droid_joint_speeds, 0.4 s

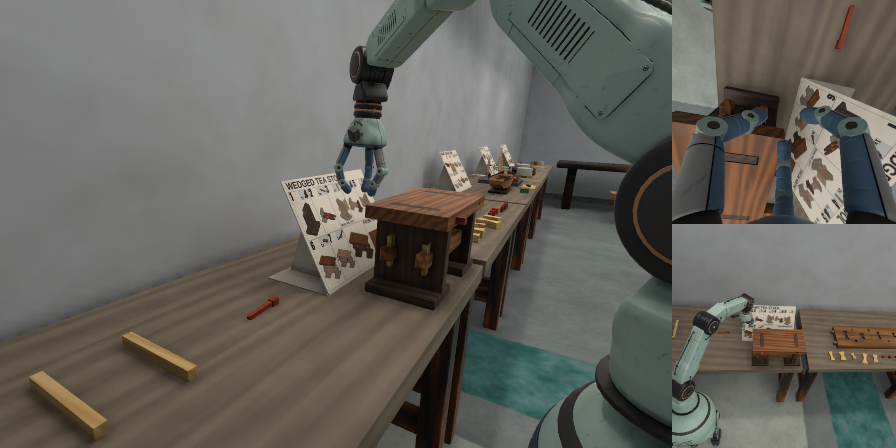R joints 36 34 72 6 68 -21, 481 -337 271, 2 2 -100, 95 -30 1, 44, tips 0 -30 147, 26 15 147, -26 15 147. Torso joints 286. Base. Camera 90 404 399, 51 -83 -25, -85 -53 4

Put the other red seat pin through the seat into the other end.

[-0.29, 0.41, -0.26, -0.06, -0.17, 0.44, 0.69, 0.000, 0.000, 0.000, 0.000, 0.000, 0.000, 0.000, 0.000, 0.000, 0.000, 0.000, 0.000, 0.000]
